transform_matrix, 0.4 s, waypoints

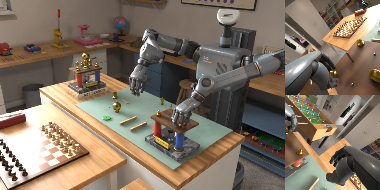R 655 -109 251, 0 0 -100, 97 25 0, 30, tips 17 24 124, 26 70 124, 6 70 124, -13 40 67. L 647 175 178, 3 0 -100, -96 29 -3, 29, tips 17 -24 124, 26 -69 125, 6 -69 125, -13 -40 66. Base. Camera 1521 832 799, -63 -66 -40, -73 68 2
right matrix: -0.254 0.967 -0.002 0.655 0.967 0.254 0.000 -0.109 0.001 -0.002 -1.000 0.251; gripper: 0.030; thumb: 0.017 0.024 0.124; index: 0.026 0.070 0.124; middle: 0.006 0.070 0.124; ring: -0.013 0.040 0.067
left matrix: -0.286 -0.958 0.026 0.647 -0.958 0.286 -0.004 0.175 -0.004 -0.026 -1.000 0.178; gripper: 0.029; thumb: 0.017 -0.024 0.124; index: 0.026 -0.069 0.125; middle: 0.006 -0.069 0.125; ring: -0.013 -0.040 0.066
base: 0.000 0.000 0.000

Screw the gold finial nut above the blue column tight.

right matrix: -0.254 0.967 -0.001 0.655 0.967 0.254 0.000 -0.109 0.001 -0.001 -1.000 0.251
left matrix: 0.416 -0.909 0.021 0.648 -0.909 -0.416 0.012 0.175 -0.002 -0.024 -1.000 0.178; gripper: 0.030; thumb: 0.017 -0.023 0.124; middle: 0.006 -0.070 0.125; ring: -0.013 -0.040 0.067
